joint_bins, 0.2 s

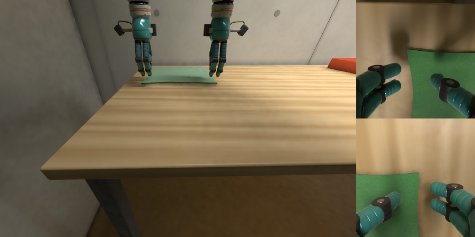R joints 112 33 -85 41 -83 82 33, 681 -124 51, 5 0 -100, -100 1 -5, 34, tips 0 -26 145, 12 25 147, -12 25 147. L joints 107 28 -68 37 82 -87 -150, 685 109 52, 5 0 -100, 100 -2 5, 35, tips 0 26 145, 12 -25 147, -12 -25 147. Torso joints 406. Base. Head 0 32. Camera 188 0 155, 85 0 -53, 0 -100 0

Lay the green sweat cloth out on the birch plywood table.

128 128 128 127 128 128 128 71 128 128 128 128 128 128 128 128 128 128 128 128 128 128 128 128 70 128 128 128 128 128 128 128 128 128 128 128 128 128 128 128
